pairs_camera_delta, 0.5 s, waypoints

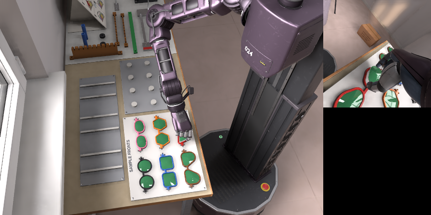R 88 100 1268, 1 59 81, 40 74 -55, 27, tips 12 12 104, 12 67 105, 5 36 60, -8 34 53, -18 33 48. Base. Camera 1119, 1 -58 -82

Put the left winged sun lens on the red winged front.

position x=-3 y=+2 z=+5 rotation rx=-0.6 ry=-1.2 rz=+0.9 grip=-14 thumb thumb_x=+0 thumb_y=+3 thumb_z=+0 index index_x=+0 index_y=-3 index_z=+1 middle middle_x=+0 middle_y=+0 middle_z=+0 ring ring_x=+0 ring_y=+0 ring_z=+0 little little_x=+0 little_y=+0 little_z=+0 | base forward=+0 left=+0 turn_left=+0.0
